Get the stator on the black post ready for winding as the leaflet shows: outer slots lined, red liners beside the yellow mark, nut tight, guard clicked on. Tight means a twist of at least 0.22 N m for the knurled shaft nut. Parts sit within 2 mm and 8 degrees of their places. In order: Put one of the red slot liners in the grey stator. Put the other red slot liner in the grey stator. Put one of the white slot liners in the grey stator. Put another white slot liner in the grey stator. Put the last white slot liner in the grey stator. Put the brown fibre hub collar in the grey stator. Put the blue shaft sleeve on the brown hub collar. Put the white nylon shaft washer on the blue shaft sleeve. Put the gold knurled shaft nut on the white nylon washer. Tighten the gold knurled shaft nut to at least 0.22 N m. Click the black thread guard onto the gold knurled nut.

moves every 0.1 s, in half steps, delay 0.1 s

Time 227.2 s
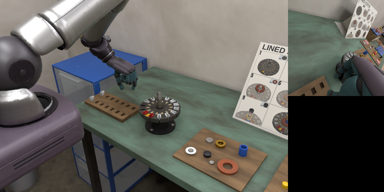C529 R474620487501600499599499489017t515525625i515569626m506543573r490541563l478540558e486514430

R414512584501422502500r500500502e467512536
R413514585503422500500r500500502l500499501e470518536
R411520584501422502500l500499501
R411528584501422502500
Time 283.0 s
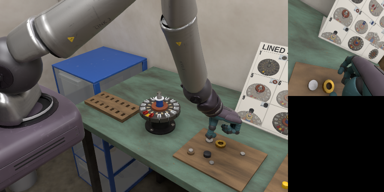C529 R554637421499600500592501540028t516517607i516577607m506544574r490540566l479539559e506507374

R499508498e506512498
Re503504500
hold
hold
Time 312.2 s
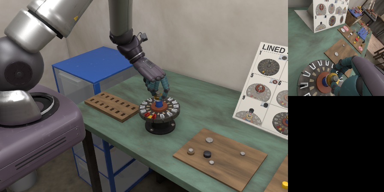C529 R502613456498600502587503451018t516543620i528576626m507575627r490543556l478541551e484492411

hold
hold
hold
hold
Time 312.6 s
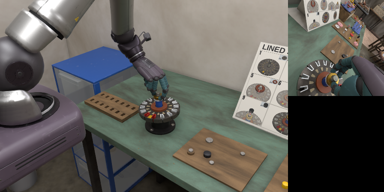C529 R502613456499600502580502441018t516543620i529576626m507575627r490543556l478541551e485493413

R482508492t502510496i496486498m499486497
R490508488t500499500i500499500m500499500
R497508481t500498500i500502500m500502500
R506508479t498495501i499503500m500504500
R513506478t496480504i497505499m500510499r500499502l500499502
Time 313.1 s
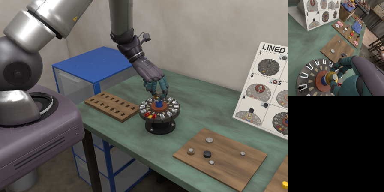C529 R501613456498600503580503441021t519543619i531581626m507576627r490543556l478541551e485493412

R516504481t494462504i498514498m500516498r500497503l501498503
R511494485t494456503i495509499m500509499r500498506l500499505
R504484489t493456500i496502499m500503499
R513468481500496500500t499487500i496497500r500500503l500500502
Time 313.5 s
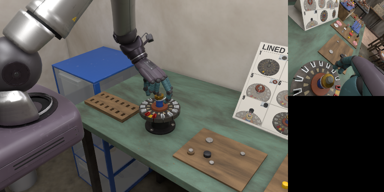C529 R503613453497600502580503440071t514505624i526591625m507589626r490540561l478539555e485493410

R528464462500492500500t501505501i498497500r500500502l500500502
R553476433499486498500t502512502r500500502
R575490409499480498500r500500502
R589504392499476498500r500500502l501500502
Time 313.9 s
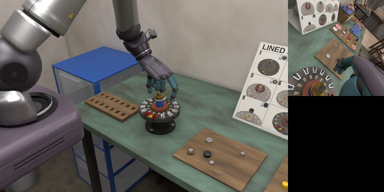C529 R509608447498600501583503444069t515504624i524588625m507588625r490540564l478539557e484488405

R595514384499474498500r500500502
R594526385499474498500t500501500
R589538389499474498500l500500501e529508436
R583556394500474497500e541526446
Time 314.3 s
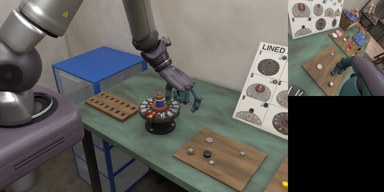C529 R524611429498600500590502456067t515506624i524588625m507588625r490540566l479539559e486485393

R577572402499476496500e550542454
R564588418500480497500e559560468
R550598436500486497500e564574477
R533588459
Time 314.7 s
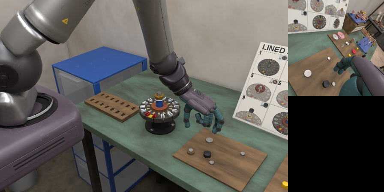C529 R536623414499600500595501468067t515506624i524588625m507588625r490540566l478539560e493490385

R519572476
R508546491
R502526496
hold
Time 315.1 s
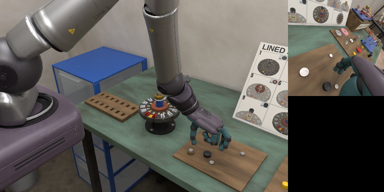C529 R540634410500600500596500471067t515506624i524588625m507588625r490540566l478539560e501500383

hold
R499500498
hold
R499500498500498500500
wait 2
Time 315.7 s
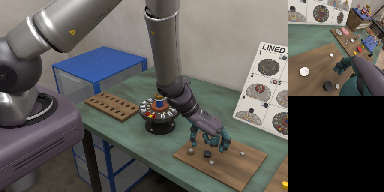C529 R540635410500600500596500471067t515506624i524588625m507588625r490540566l478539560e502502384

hold
R499504498t500512500i500487500m499488500
R500510497
R502518499t500512500i500488500m500488500
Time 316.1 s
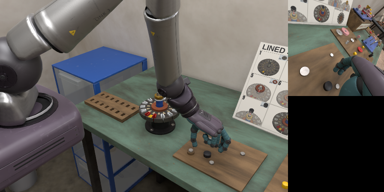C529 R540635410500600500596500471063t515508624i524585625m507586625r490540566l478539560e502502383

R502520499t500504500i500499500m500498500
R500524500t501515497i499493499m500493498r500500498l500500498
R500524500t500502500i500498500m500498500r499500500l501500500
R497522500t501514497i499490499m500491498r500500498l501500498
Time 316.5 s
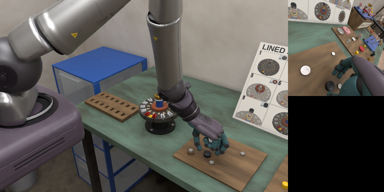C529 R541638410500600500596500471039t515521624i523575625m506575625r490540565l478539559e504505384

R499516498t499495501i501501500m500501501r500500501l500500501
R499510498l500500501
Ri501505501
Rt500496501r500500501
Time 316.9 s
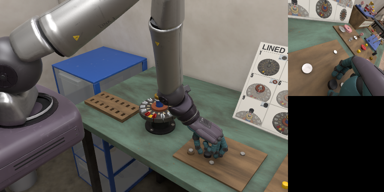C529 R541642410500600500596500471034t515523624i524571625m506572625r490540565l479539559e505508384

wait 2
Rt500506500i500494500m500495500
hold
Rt500506500i500494500m500495500
Rt500505500i500494500m500495500
